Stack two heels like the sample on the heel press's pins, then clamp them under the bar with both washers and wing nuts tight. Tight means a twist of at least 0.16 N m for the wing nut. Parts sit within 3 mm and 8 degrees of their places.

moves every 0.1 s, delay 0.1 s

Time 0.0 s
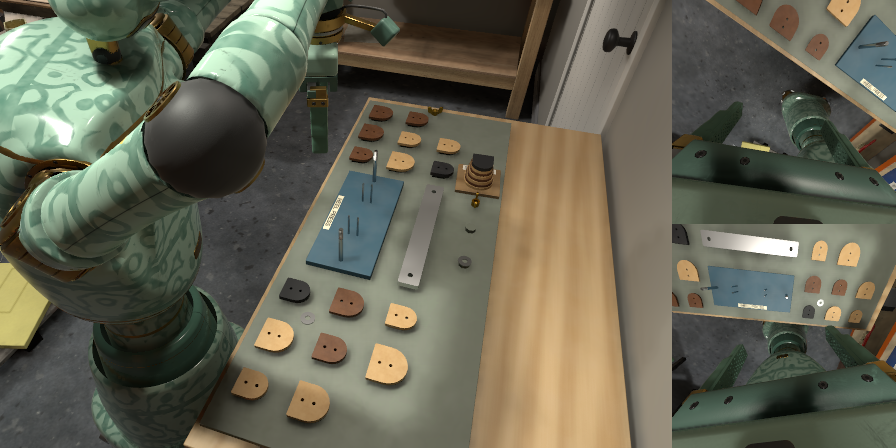C545 R494600399500600500501500400110e474557330 L485623488500600500501500400110e446590545

hold
R499500500 B501504496
B502514486
L500500501 B505526472
R500499503 B508538459
B510547450
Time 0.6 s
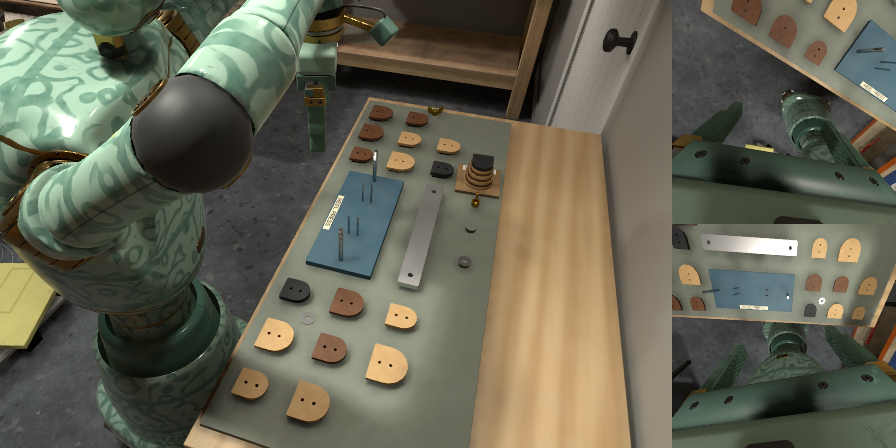C545 R494600401500600500495500400110e472557332 L491623490500600500495500400110e452590548

B511552444
B511553442
B510551445
B509546451
B508537461
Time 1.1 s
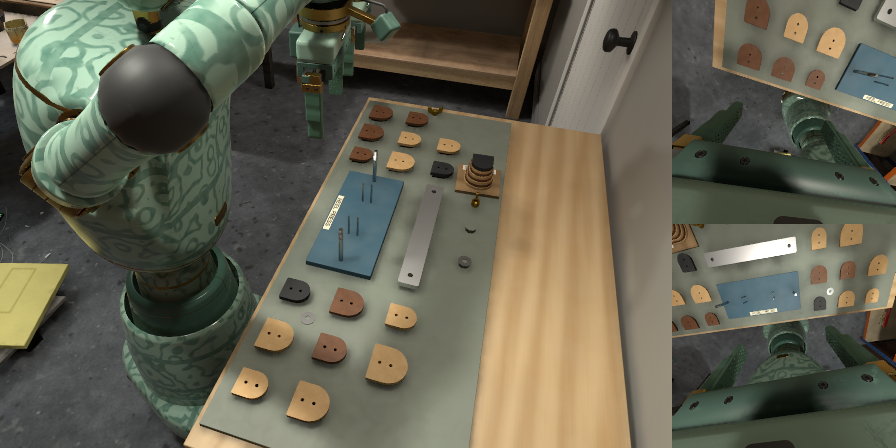C545 R496600408500600500475500403110e460557345 L511623496500600500475500403110e484590560

B505525473
B502512488
hold
hold
hold
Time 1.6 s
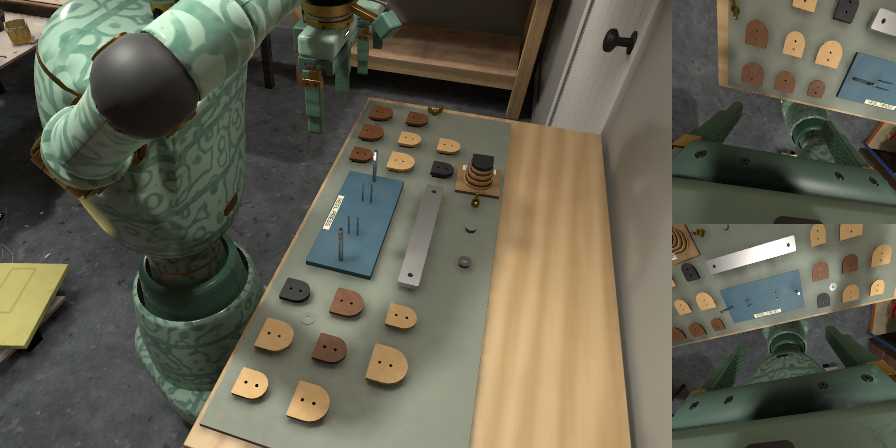C545 R497600410500600500469500405110e457557351 L517623496500600500469500405110e498590563

hold
R500501498 L500500499
R500503494500500500497 L500501497500500500497
R502506489 L501503495
R504510484500500500494 L503505493500500500497
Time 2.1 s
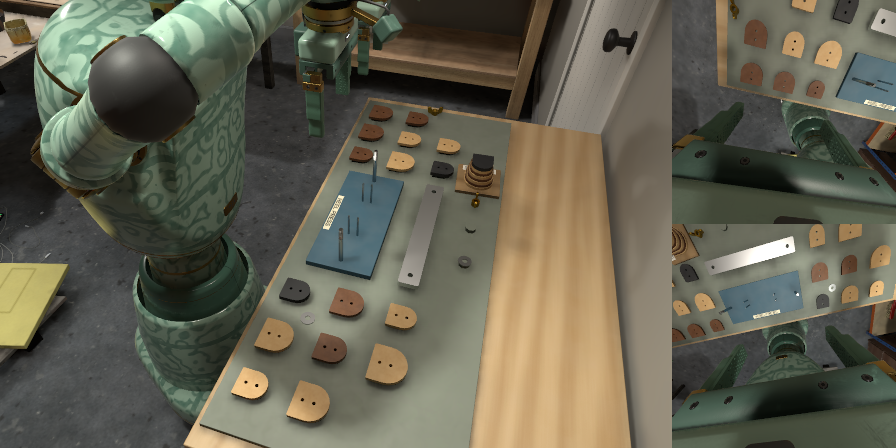C545 R498601408500600499469499405110e457558350 L518624496500600500469500405107e499590563

R505514478 L505507490
R506518472500500500489 L506509487500500500495
R508521466 L507512483
R510523462500500500495 L508514481500500500495
R510524461 L509514481
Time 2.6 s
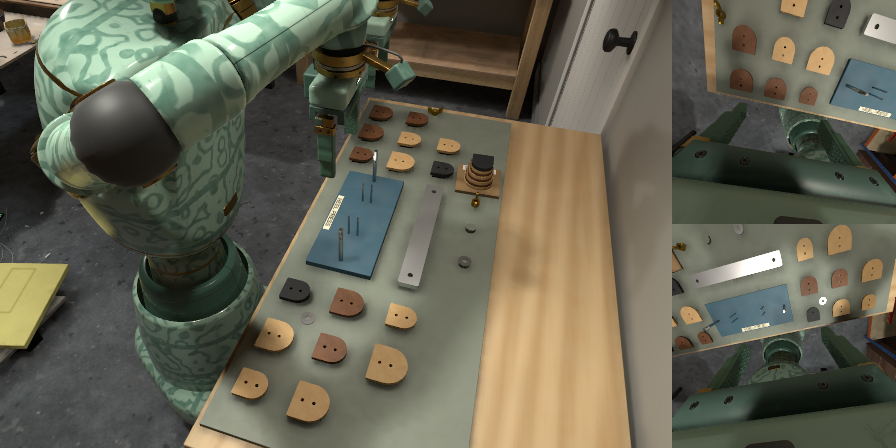C545 R502610394500600500469500405094e454564341 L521629489499600501469500405094e503591558

R511525460499500500495 L509514481499500499495
R511526459 L508514481
R511526458500501499495 L508514481500500500495
R511526458 L509515480500500500500
R511527458499500500495 L508516480500500499495
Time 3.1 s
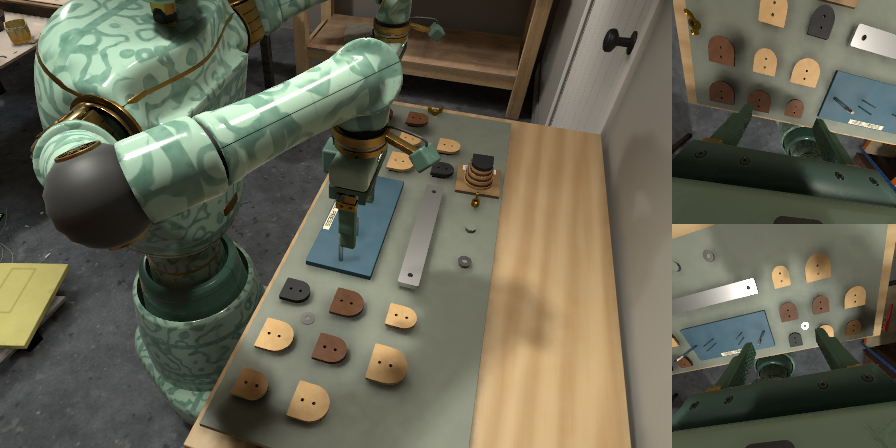C545 R508624372500600500469500405084e448573331 L526637478499600501469500405084e511594549

R511528460 L508517483
R510528461500500500497 L507518485499501500497
R508531465 L506520486
R507533470 L505520488
R506533479499500499500 L504519492
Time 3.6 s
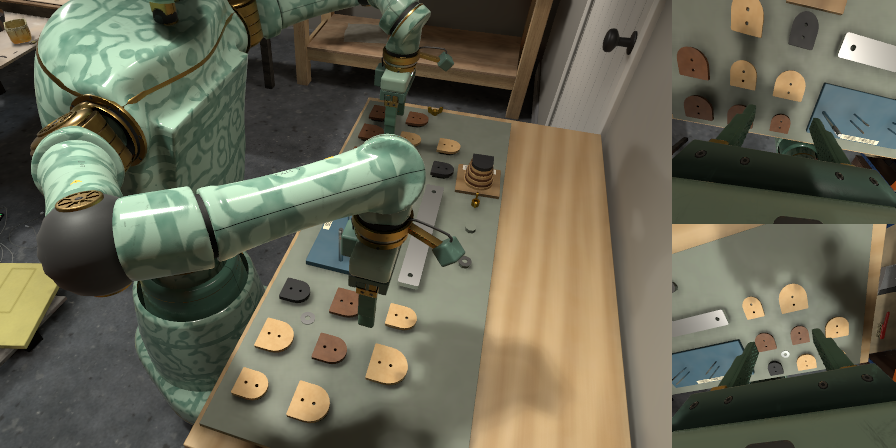C545 R513641351499600500469500405076e446582325 L530647469499600500468500405076e516599541

R505531488 L501517496
R503527494 L500514499
R500521497 L500511500
R499514499 L500508500
R500509500 L499505501
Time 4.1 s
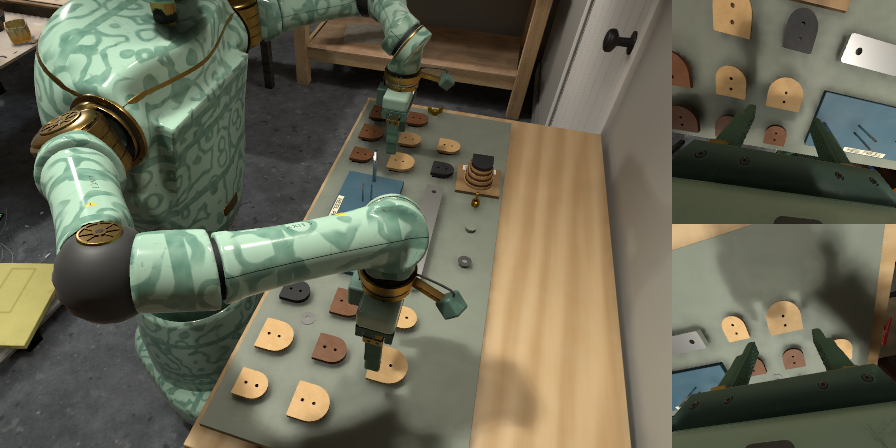C545 R515655346500600500469500405076e447590323 L531655468500600500468500405076e518604539

R500504501 L499502501
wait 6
R499499500
hold
hold
L500503500500500500503
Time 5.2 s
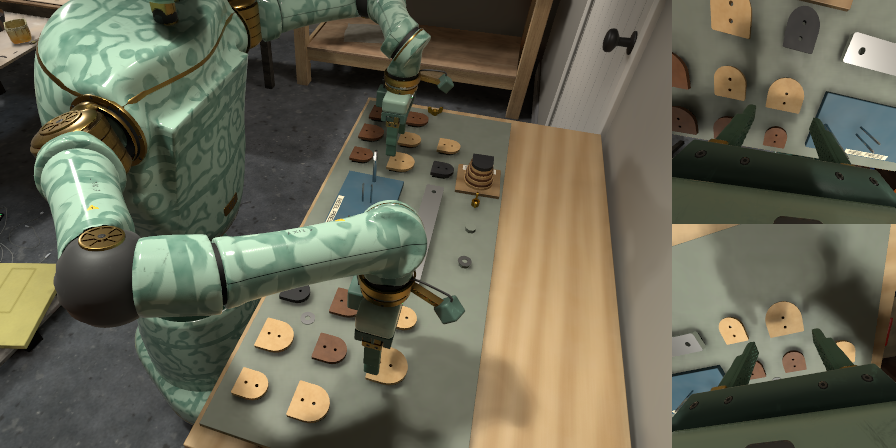C545 R515657346500600500469500405076e447591323 L531656468500600500468500405076e518605539

L500507500500499500496
L501512499
L501517498500500499500e501514498
L501519499e500516498
L501519500
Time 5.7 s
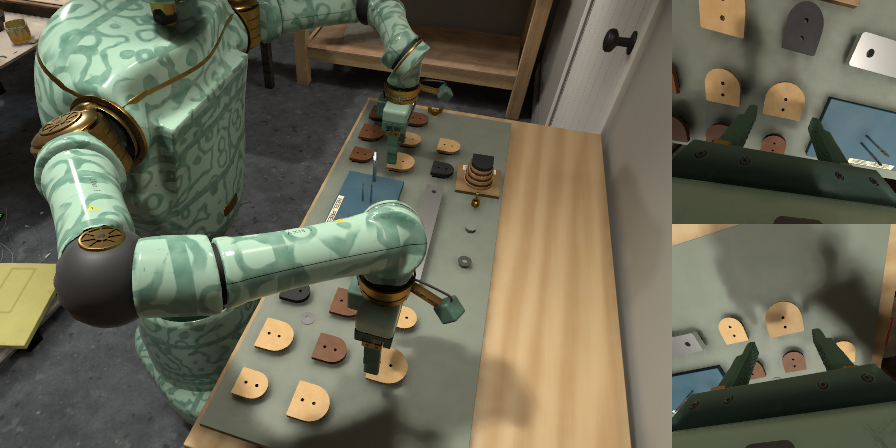C545 R515657346500600500469500405076e447591323 L532662467500600500469500405072e518609539

L501514500
L500510500500500500503
hold
L499501500500500500495
L499500500500500500477
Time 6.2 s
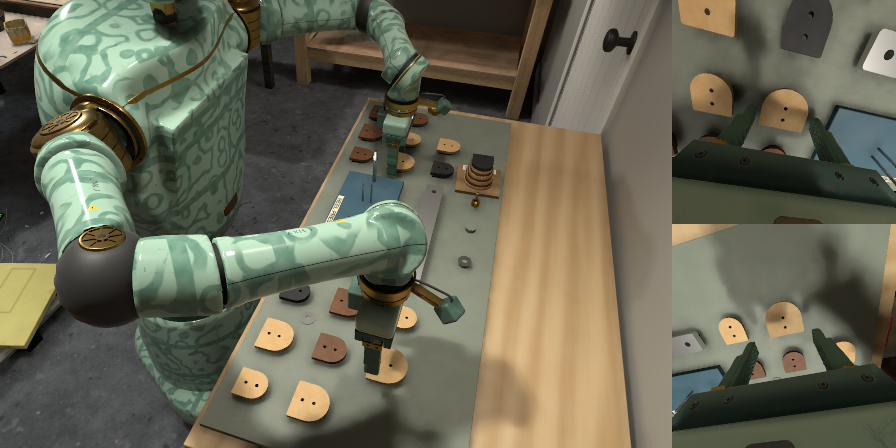C545 R515657346500600500469500405076e447591323 L532668467500600500469500405075e518613539

hold
hold
hold
L500499500500500500491
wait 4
L499496501
L499491501
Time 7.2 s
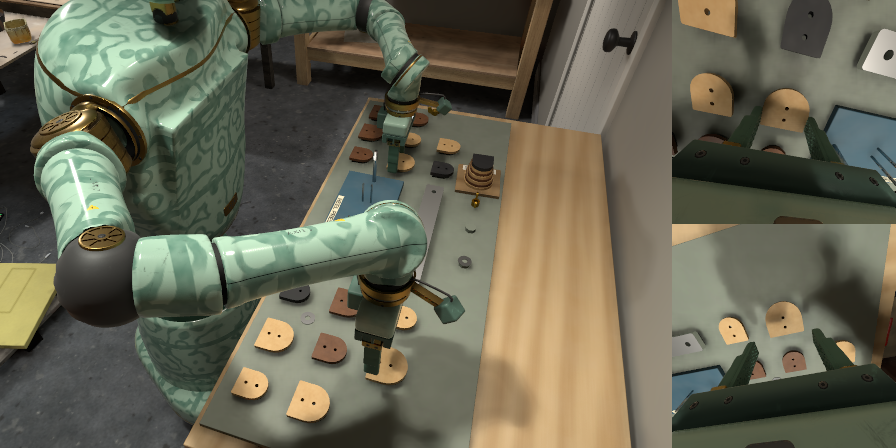C545 R515657346500600500469500405076e447591323 L532668467500600500469500405059e518613538

L499482501
L499474500
L499464500
L498458498
L493458490
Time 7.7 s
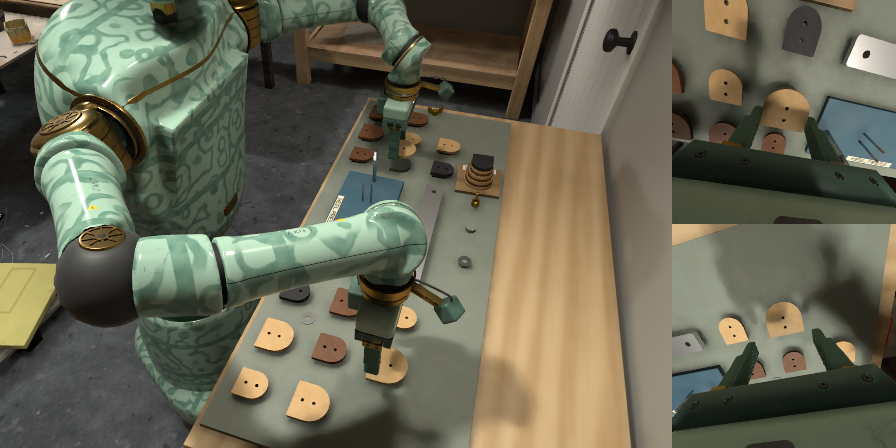C545 R515657346500600500469500405076e447591323 L532657467500600500469500405059e518606539

L488465479
L482479467
L477493460e511492463
L475500457
L474501457
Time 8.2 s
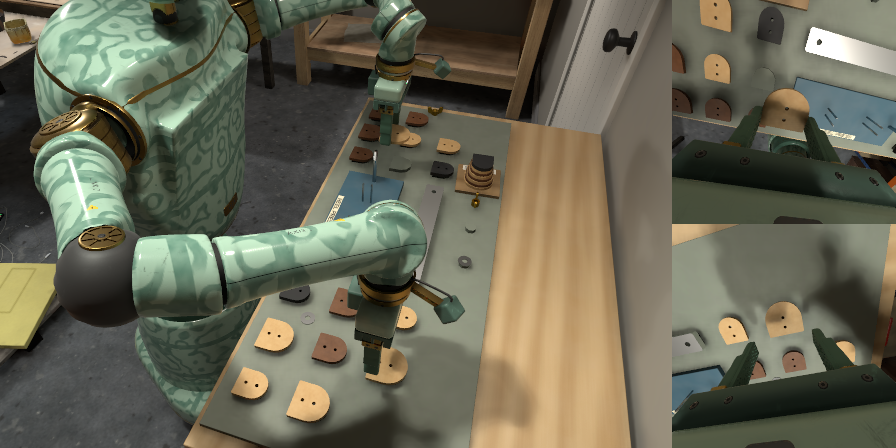C545 R515657346500600500469500405076e447591323 L525643454500600501469501405059e522595526

L476503459
L478509464
L485517476
L492521488e502519489
L497518496e502518497
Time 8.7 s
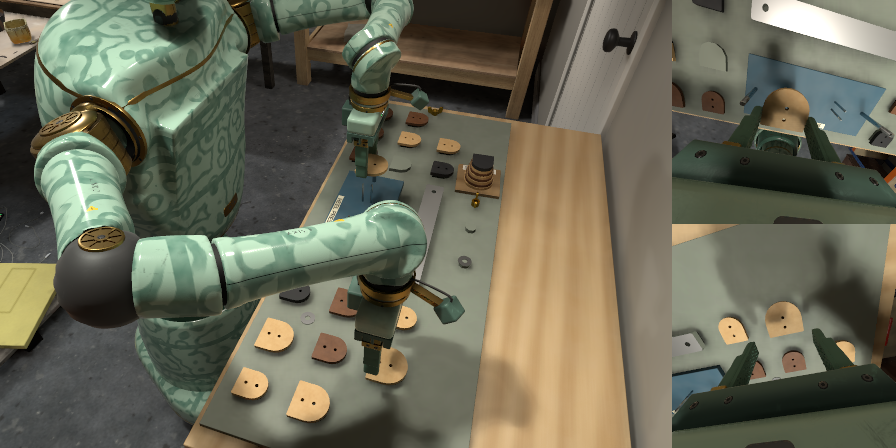C545 R515657346500600500469500405076e447591323 L513647435500600501469501405059e524594506

L499512499
L500507500
hold
hold
hold
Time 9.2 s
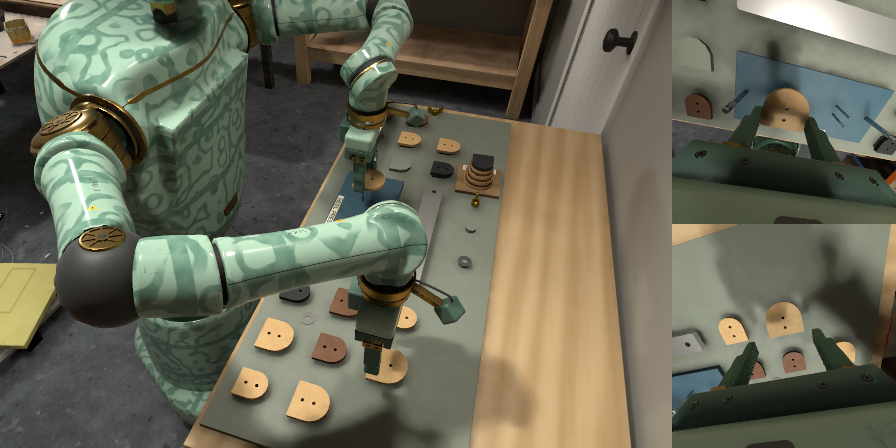C545 R515657346500600500469500405076e447591323 L513653434500600500469500405059e525599505

hold
hold
L499501501
L500503501
L500505501499500500500
L500505500
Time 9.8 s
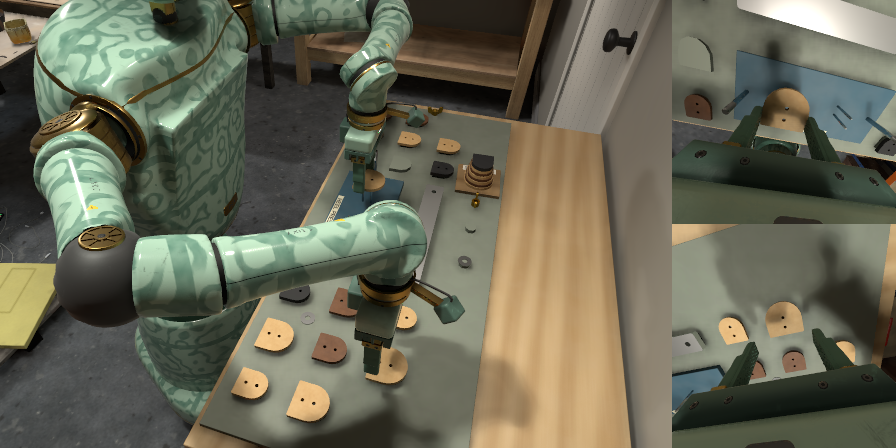C545 R515657346500600500469500405076e447591323 L513654434500600500469500405059e525600505

L499505500
L500504501
L500504501
L499505501
L499506500
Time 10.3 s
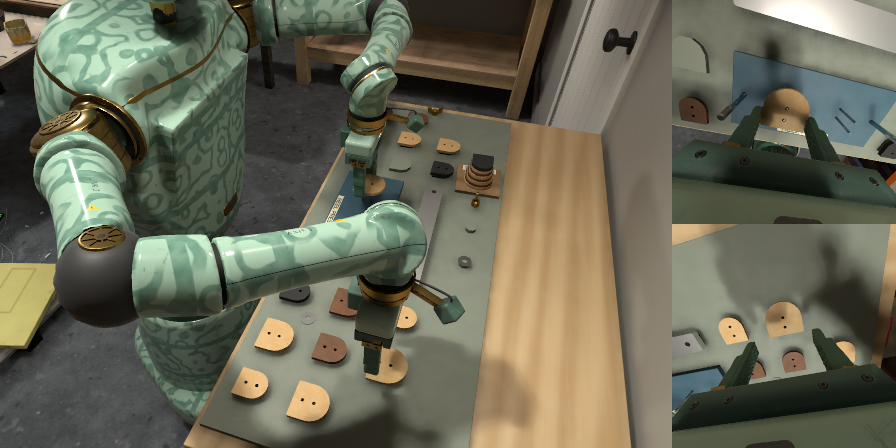C545 R515657346500600500469500405076e447591323 L513656434500600499469499405059e525602506

L499506500
L499505500
L499505500
L500506500
L500506501
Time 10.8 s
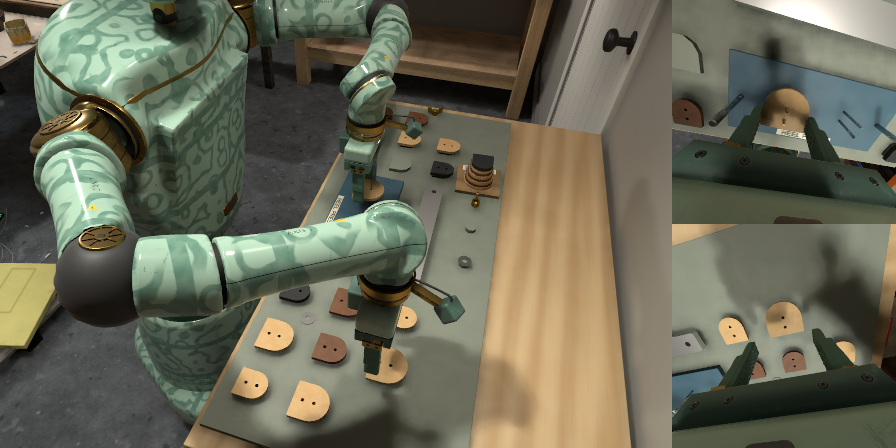C545 R515657346500600500469500405076e447591323 L513660434500600500469500405059e525604506

L500505501
L499505501
L499505501
L500505501
L500505500
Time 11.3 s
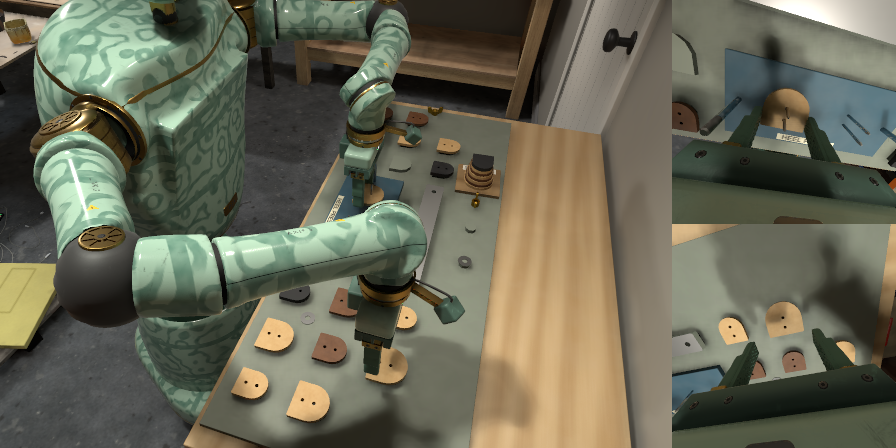C545 R515657346500600500469500405076e447591323 L513663434500600499469499405059e525606506

L500505500
L499505500
L500505501
L500504501
hold
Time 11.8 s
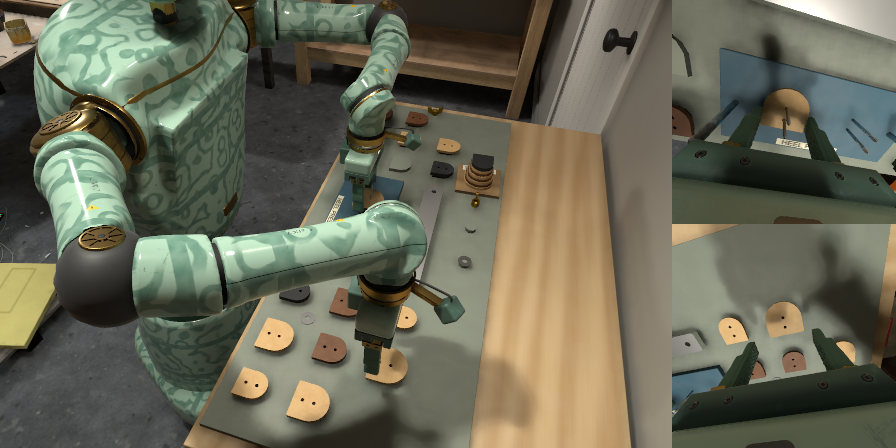C545 R515657346500600500469500405076e447591323 L513666434500600499469499405059e525609506

hold
hold
L500500501500499500515
L500500501500499500510
hold
hold
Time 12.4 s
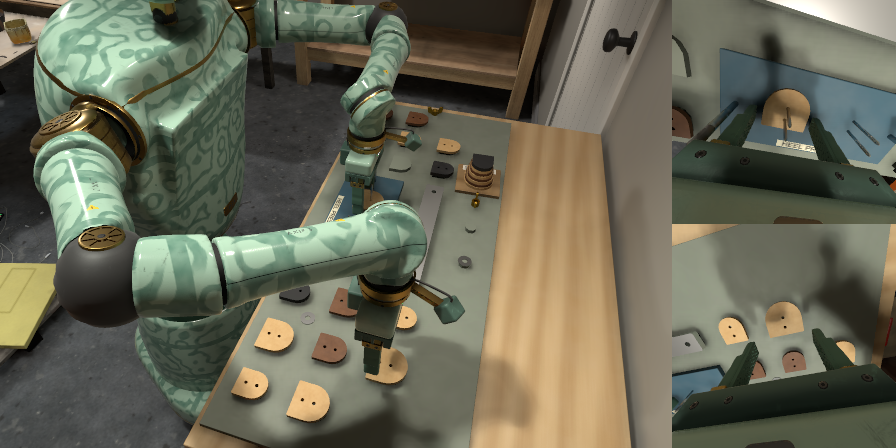C545 R515657346500600500469500405076e447591323 L513666434500600499469499405069e525609506

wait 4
L499499500
hold
L499499500
hold
hold
L499497500
L499493500
L499488500
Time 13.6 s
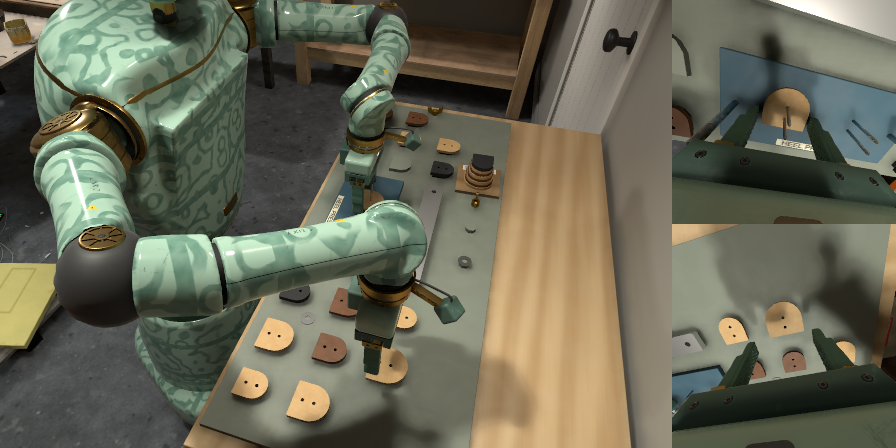C545 R515657346500600500469500405076e447591323 L513666434500600499469499405069e525609506

L500483500
L499477501e500486500
L500471502e500482501
L500466506e499476504
L500464511e497474510
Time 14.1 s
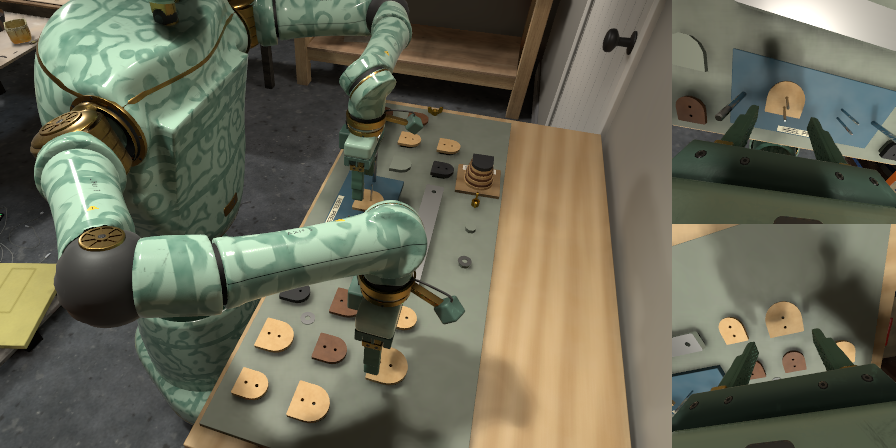C545 R515657346500600500469500405076e447591323 L513656434500600499469499405069e525602507

L500470524e496479523
L501480538e494487536
L502491545e493496544
L503497547501500500504e490501546
L504501548e487505547
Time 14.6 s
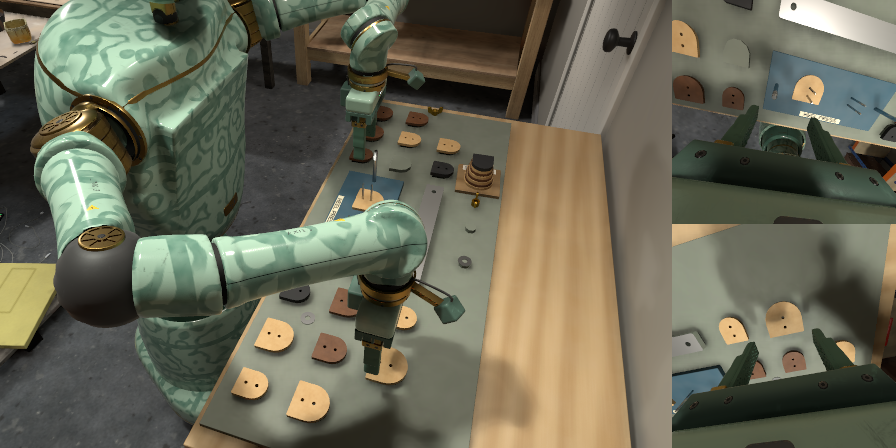C545 R515657346500600500469500405076e447591323 L514642449500600499469499405069e522593522

L504500548e483504548
L503501550e480507548
L504500550
L504500548
L502502546501500500503
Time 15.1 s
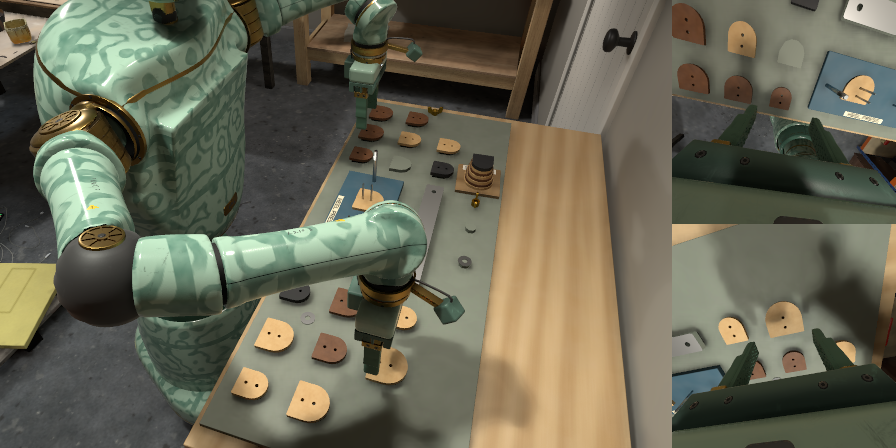C545 R515657346500600500469500405076e447591323 L516643475500600499469499405073e513596547

L502509543
L503516538501500500495
L503523525
L501528513
L500525505
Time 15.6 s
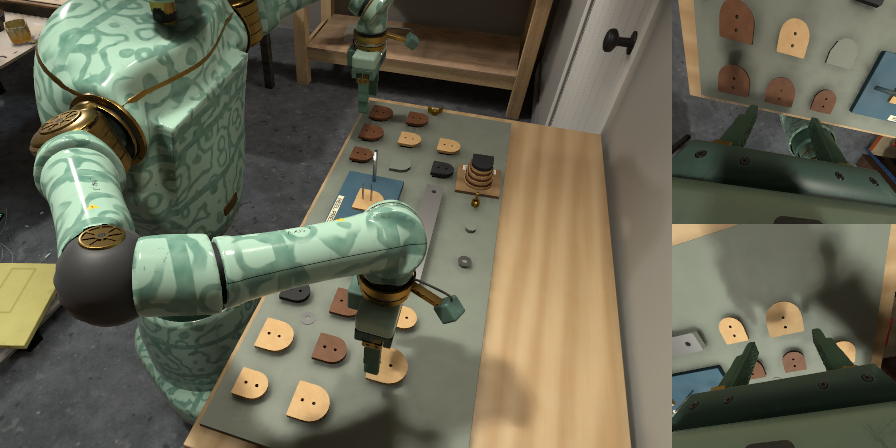C545 R515657346500600500469500405076e447591323 L517649495500600499469500405071e498602565

L500519501
L500513500
L499508500
hold
hold
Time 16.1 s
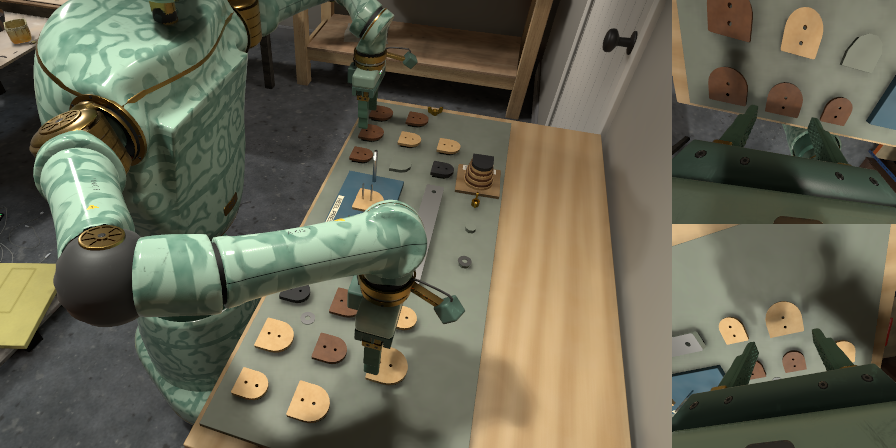C545 R515657346500600500469500405076e447591323 L518658496500600500469500405071e497606566

hold
R500506498500500500495
R501513497500500500493 L500500500
R502518497
R502519498
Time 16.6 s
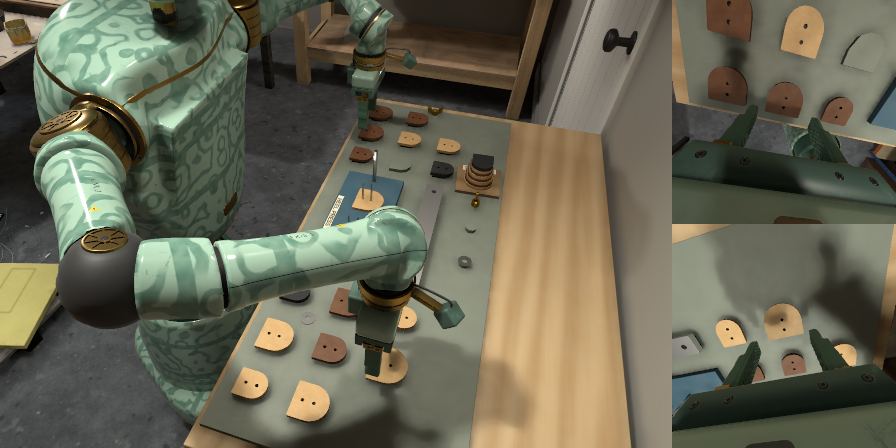C545 R515660345500600500469500405069e447592323 L517659496501600500469500405071e497606566

R501517499
R500513500
R499508500
R499504500
R499502500
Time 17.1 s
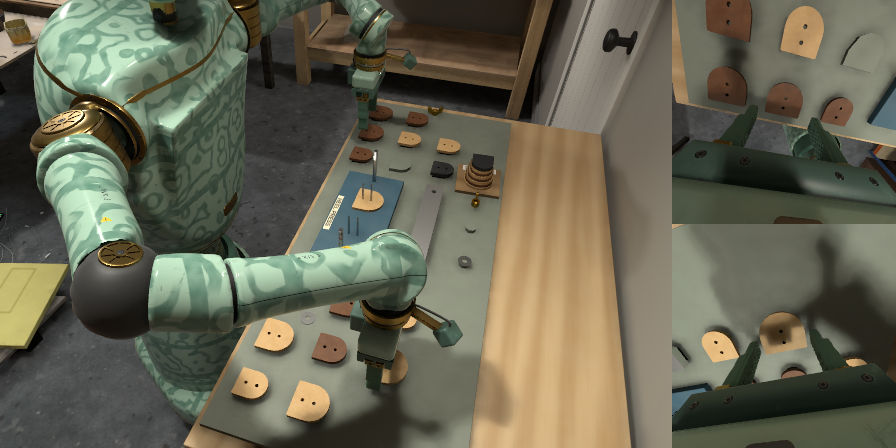C545 R516668345500600500469500405069e448596323 L518659496501600500469500405071e497606566

hold
hold
R499499500500501500483
hold
hold
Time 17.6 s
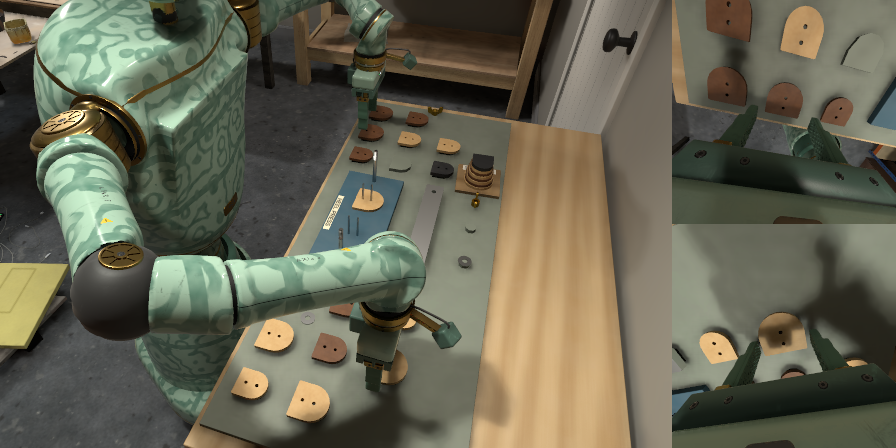C545 R516668345500600500468500405060e448597323 L518659496501600500469500405071e497606566

hold
hold
R500500500500500500491
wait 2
R499493500
R499486500
R499477500
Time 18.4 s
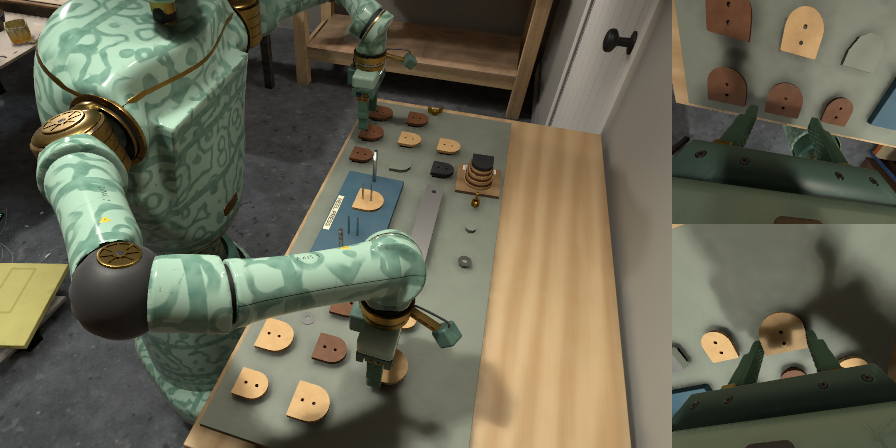C545 R516667345500600500468500405059e448596323 L518659496500600500469500405071e497606566

R499469500
R500460500
R500456504
R498463517500499500500
R494474531
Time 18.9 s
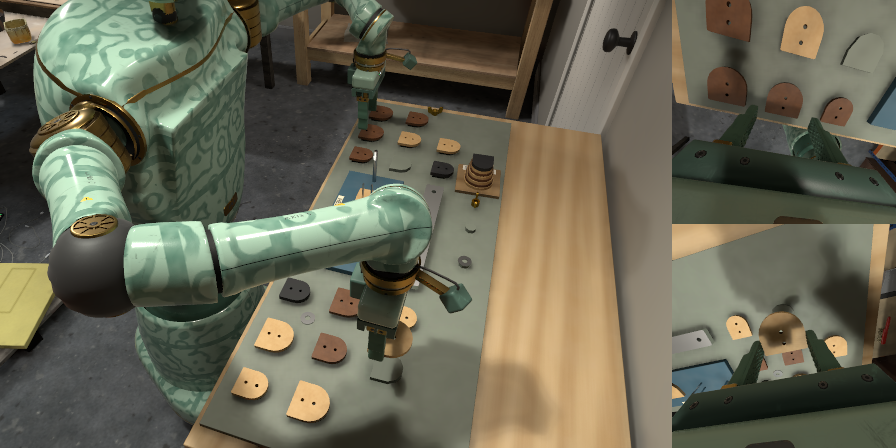C545 R516648346500600500468500405059e446588324 L518659496501600500469500405071e497606566

R493486541
R492495545
R492499547500500500500
R493500548
R492500550
